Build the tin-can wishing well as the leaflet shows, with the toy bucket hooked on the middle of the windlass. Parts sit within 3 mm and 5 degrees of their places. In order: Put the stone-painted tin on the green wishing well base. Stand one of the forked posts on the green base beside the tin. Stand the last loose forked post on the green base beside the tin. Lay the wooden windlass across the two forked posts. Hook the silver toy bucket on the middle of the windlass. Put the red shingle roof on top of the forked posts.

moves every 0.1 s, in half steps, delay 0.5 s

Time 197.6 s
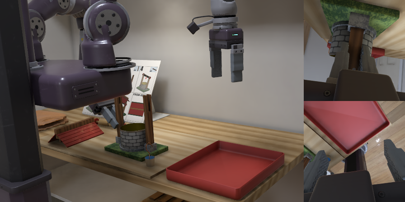C513 R548546502500600500533500405094e507433492 L466595575553567448570501572021e438487612

L498498500500500500500
hold
hold
hold
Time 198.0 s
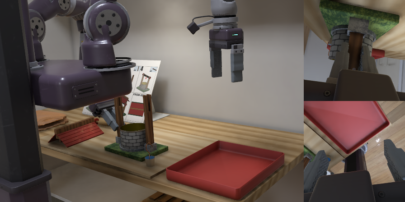C513 R548546502500600500533500405094e507433492 L466596575553567448570501572021e438489612

L498498500500500500517
hold
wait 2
L498498500
L491490505
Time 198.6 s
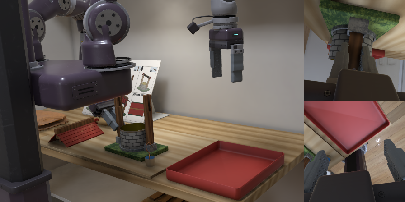C513 R548546502500600500533500405094e507433492 L466596575553567448570501572021e438489612

L484480512
L477468519
L475462521
L479466517
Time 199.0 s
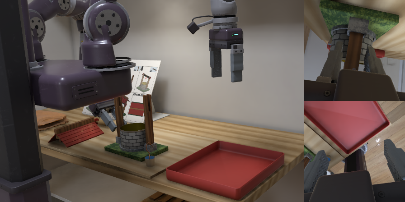C513 R548546502500600500533500405094e507433492 L466596575553567448570501572038e438489612

L484476512
hold
hold
hold
